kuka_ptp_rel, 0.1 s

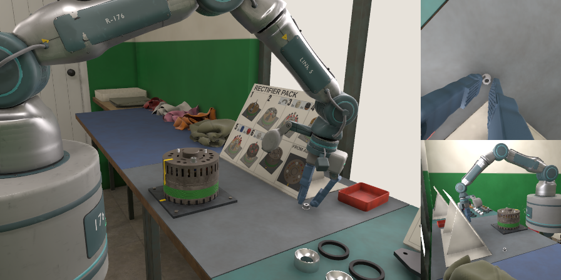R joints -7 63 74 10 53 -53, 652 117 22, -17 12 -98, -79 58 21, 16. Torso joints 255. Camera 328 -631 399, 10 96 -27, 99 -11 0

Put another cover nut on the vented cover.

PTP_REL {A1 0.00, A2 0.25, A3 -0.10, A4 0.02, A5 -0.14, A6 -0.03}
